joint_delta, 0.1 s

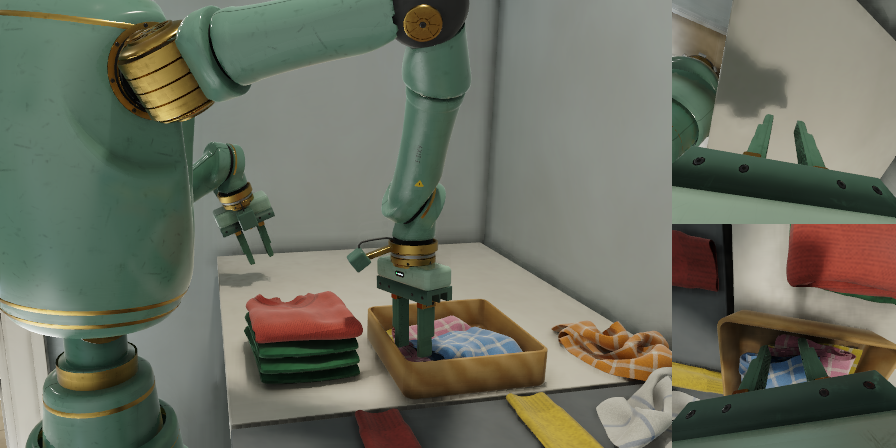R joints -53 127 10 119 88 -44 74, 343 -386 847, -2 -7 -100, 4 100 -7, 39. L joints 9 7 -37 128 48 -139 -19, 360 92 862, 35 -2 -94, 89 -30 34, 30. Torso joints 346. Base. Camera -233 -977 1222, 58 78 -24, 81 -59 1

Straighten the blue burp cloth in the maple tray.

R519482487514463501454495 L500500500500500499500500 B500500500
